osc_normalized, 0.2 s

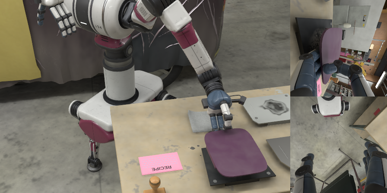R 454 79 294, 0 0 -100, 0 100 0, 126, tips 0 -75 145, 23 74 147, 0 74 147, -23 74 147. L 414 760 95, 68 67 -31, 22 22 95, 0, tips 0 -20 108, 23 -31 149, 0 -31 149, -23 -31 149. Camera 1199 1019 800, -66 -48 -58, -58 82 -2

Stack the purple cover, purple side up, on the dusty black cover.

[0.000, 0.000, 0.000, 0.000, 0.000, 0.000, -1.00, 0.000, 0.000, 0.000, 0.000, 0.000, 0.000, 0.000, 0.000, 0.000, 0.000, 0.000, 0.000, -0.002, 0.002, -0.026, -0.018, 0.021, 0.000, 1.00, 0.000, 0.000, 0.000, 0.000, 0.000, 0.000, 0.000, 0.000, 0.000, 0.000, 0.000, 0.000]
